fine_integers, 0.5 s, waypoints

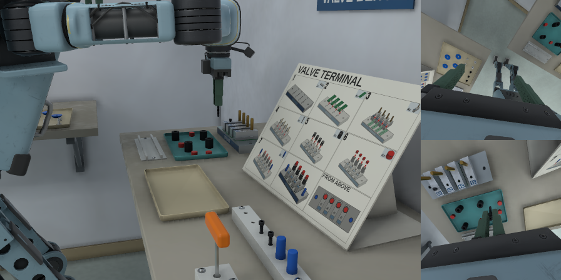R 522 -198 152, -1 0 -100, -32 -95 0, 9. L 330 279 391, 0 0 -100, 0 -100 0, 110. Base. Camera -84 -1206 381, 48 83 -28, 87 -50 -1
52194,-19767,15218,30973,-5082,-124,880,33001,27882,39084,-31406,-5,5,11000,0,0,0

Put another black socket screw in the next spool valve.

62332,-11497,13227,31116,-4132,-3,0,33005,27897,39066,-31420,-5,12,11000,-4,-3,0
